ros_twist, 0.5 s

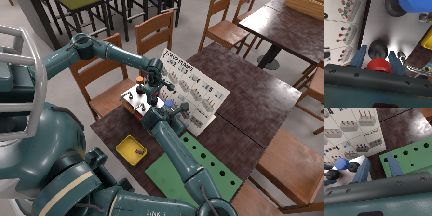R 469 -217 244, 69 -13 -71, -18 -98 0, 44. L 519 -1 144, 0 0 -100, -100 -10 0, 55. Base. Camera 122 -376 850, 45 35 -82, 69 -72 7

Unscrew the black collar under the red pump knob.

right_twist: {linear: {x: 0.000, y: 0.000, z: 0.000}, angular: {x: 0.00, y: 0.00, z: 0.00}}
right_gripper: {position: 0.044}
left_twist: {linear: {x: -0.001, y: 0.000, z: -0.001}, angular: {x: 0.00, y: 0.00, z: -1.33}}
left_gripper: {position: 0.054}
cmd_vel: {linear: {x: 0.000, y: 0.000}, angular: {z: 0.000}}
